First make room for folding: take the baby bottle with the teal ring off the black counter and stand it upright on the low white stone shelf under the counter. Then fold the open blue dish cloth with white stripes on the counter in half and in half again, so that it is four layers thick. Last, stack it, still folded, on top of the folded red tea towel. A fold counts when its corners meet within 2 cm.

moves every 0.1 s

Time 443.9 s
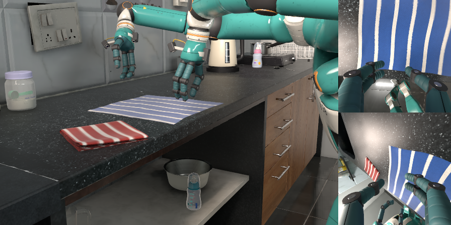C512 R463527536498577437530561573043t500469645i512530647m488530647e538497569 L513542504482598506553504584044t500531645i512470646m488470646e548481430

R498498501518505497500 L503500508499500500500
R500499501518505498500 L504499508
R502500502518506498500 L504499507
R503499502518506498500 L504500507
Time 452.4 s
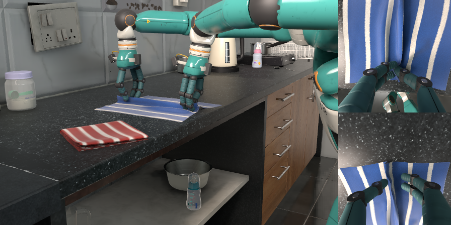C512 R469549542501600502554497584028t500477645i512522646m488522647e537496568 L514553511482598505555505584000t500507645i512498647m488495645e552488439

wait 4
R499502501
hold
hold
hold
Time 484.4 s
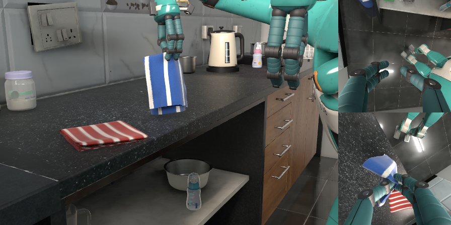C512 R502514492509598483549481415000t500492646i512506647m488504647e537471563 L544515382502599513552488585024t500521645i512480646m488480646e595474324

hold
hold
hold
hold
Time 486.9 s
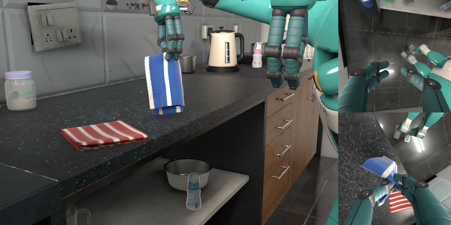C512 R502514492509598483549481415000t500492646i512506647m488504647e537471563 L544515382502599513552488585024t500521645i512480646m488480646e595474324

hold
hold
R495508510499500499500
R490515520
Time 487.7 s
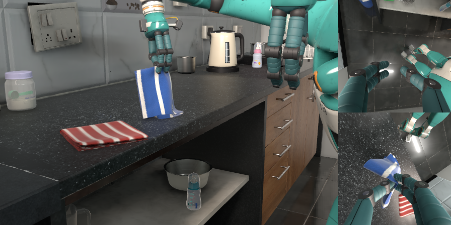C512 R495525505512597479549476416000t500493646i512506647m488504647e541475569 L544515382502599513552488585024t500521645i512480646m488480646e595474324

R487520525497500498500
R487520524497501498500
R488521523496501498500
R488521523496500498500
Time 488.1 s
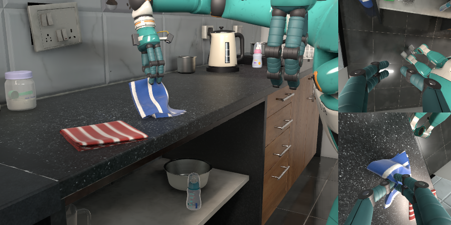C512 R490533514515595474547470417000t500493646i512506647m488504647e543478571 L544515382502599513552488585024t500521645i512480646m488480646e595474324

R488521523497500499500
R489520522497500499500
R489519521496500498500
R489519520497500498500
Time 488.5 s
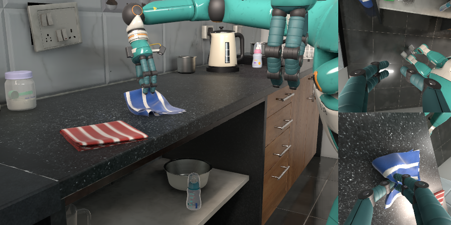C512 R484542525518593468546463419000t500493646i512506647m488504647e542482572 L544515382502599513552488585024t500521645i512480646m488480646e595474324

R490519519497500498500
R490518519497500499500
R491513517
R493509514500500500500
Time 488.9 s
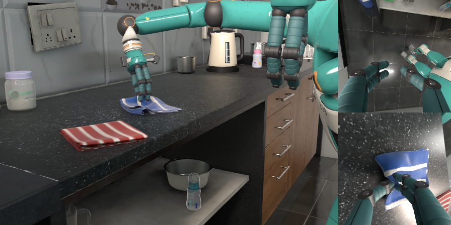C512 R479549532520591465546459421000t500493646i512506647m488504647e540487570 L544515382502599513552488585024t500521645i512480646m488480646e595474324

R496505508
R499502503
R500500500500500500500
hold
L499500502500498500500t500504500i500496500m500495500
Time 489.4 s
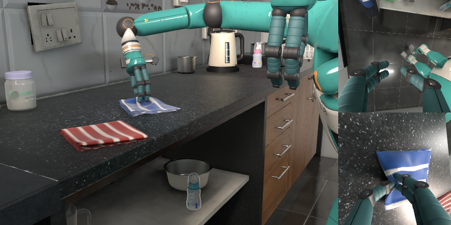C512 R479550533520591465546459421000t500493646i512506647m488504647e539487570 L544515382502599513552488585024t500521645i512480646m488480646e595474324

L496501513500491499500t500511500i500490500m500489500
L493503527501482499500i500490500
L489504538501474499500
L487504543501469499500
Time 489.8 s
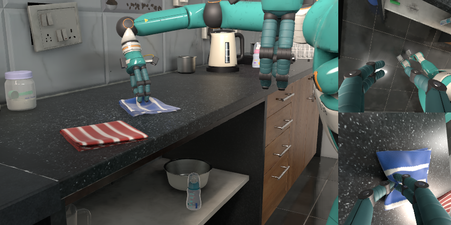C512 R479550533520591465546459421000t500493646i512506647m488504647e539487570 L542515390501599514534486593043t500531646i512471646m488471647e586475327

L487505546501468499500e466494523
Re499496499 L487505547501467499500
L488504546502467499500
L488504546502467499500
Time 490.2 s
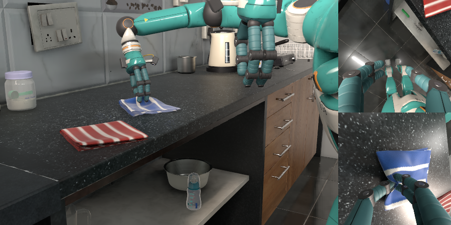C512 R478550533520591465546460421000t500493646i512506647m488504647e539486570 L535518413494599515480484597046t500532646i512469646m488469647e571472338

L487506546502467498500
L486505547502467498500
L487505546502467498500
L487506547503467498500
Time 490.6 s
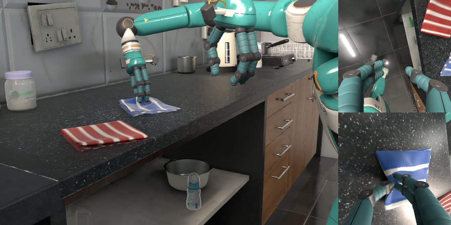C512 R478550533520591465546459421000t500493646i512506647m488504647e539486570 L529520431491599514440484578046t500532646i512469646m488469647e557470355

L487507547504467497500
L487508546505468496500
L487509546506469496500
L487510547507469495500
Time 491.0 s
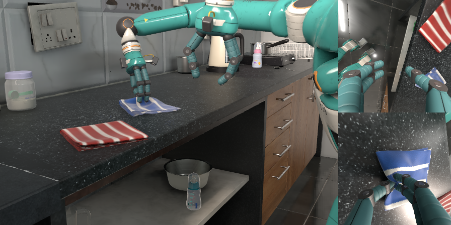C512 R478550533520591465546460421000t500493646i512506647m488504647e539486570 L522524455489598515407484534046t500532646i512469646m488469647e548470374

L486511547508469495500
L486511547508469495500e492504538
L487510546508469495500e495502538
L487510546508468495500
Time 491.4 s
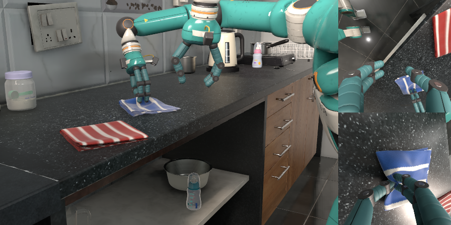C512 R479550533520591465546459421000t500493646i512506647m488504647e539486570 L516528473489597521401490492046t500532646i512469646m488469647e544472392

L487510546508468495500
L487513546508469495500
L487514544507472496500
L488516539506475497500
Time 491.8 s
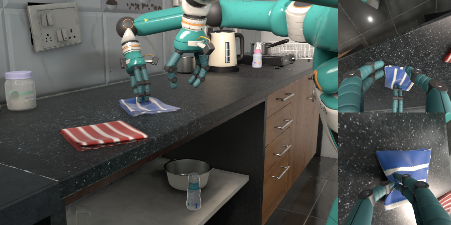C512 R478550533520591465546459421000t500493646i512506647m488504647e539486570 L509534496485595526418503442046t500532646i512469646m488469647e544476410

L489517530504481499500
L491518523503486500500
L492519519502489500500
L492519518501490500500
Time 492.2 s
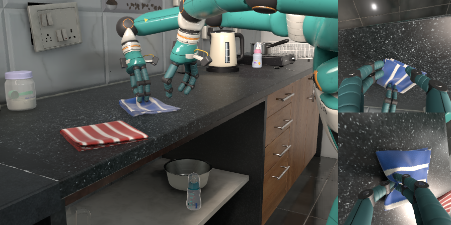C512 R478550533520591465546460421000t500493646i512506647m488504647e539486570 L505542507480594526435507425046t500532646i512469646m488469647e546481424

L492520517500491500500
L494518515500493501500
L496511508500496501500
hold
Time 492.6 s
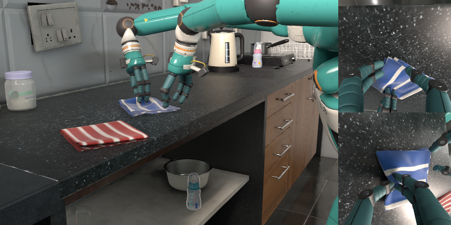C512 R478550533520591465546459421000t500493646i512506647m488504647e539486570 L502549513477594524443507418046t500532646i512469646m488469647e549487433

L500500500
hold
R500500501
hold
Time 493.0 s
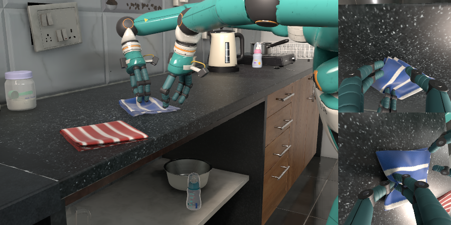C512 R478550534520591465546459421000t500493646i512506647m488504647e539486570 L502549513477594524443507418046t500532646i512469646m488469647e549487433

hold
L497502500501501499500t500502500i500498500m500498500
L495504500501503499500
L495506500
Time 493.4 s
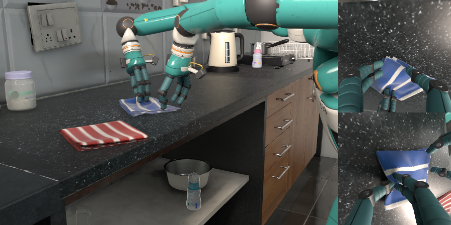C512 R478550534520591465546459421000t500493646i512506647m488504647e539486570 L500550513478594525441508420049t500533645i512468646m488468647e549488433

L496506501501502500500
L498506500
L499506500
L499504500
